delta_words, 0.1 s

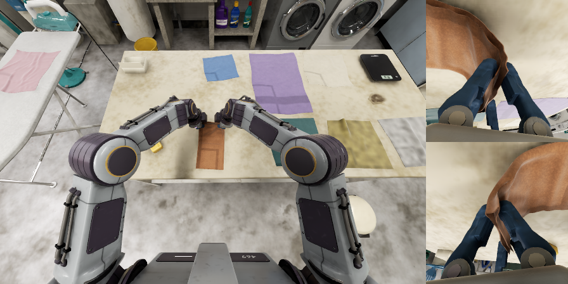R 34 571 312, -24 95 20, 0 21 -98, 2. L -52 571 312, 23 95 20, 0 -21 98, 2. Base. Head 0 69. Camera 1480, 0 93 36, 100 0 0

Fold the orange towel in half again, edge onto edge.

R down 1 near 2 tipaway 0 close 2 L near 2 tipaway 0 close 2 B520500500
